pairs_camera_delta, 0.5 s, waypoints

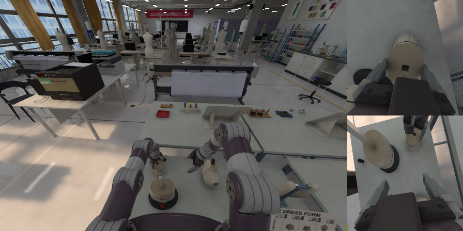R 107 328 784, -47 66 58, 10 -62 78, 94. L -141 409 986, 1 79 62, 67 -46 58, 87. Base. Camera 1010, 0 -79 -62

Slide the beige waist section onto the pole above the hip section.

R: position x=+0 y=+0 z=+0 rotation rx=+0.1 ry=+0.0 rz=+0.0 | L: position x=+0 y=-22 z=-20 rotation rx=+0.0 ry=+0.1 rz=+0.0 grip=-7 | base forward=+0 left=+0 turn_left=+0.0
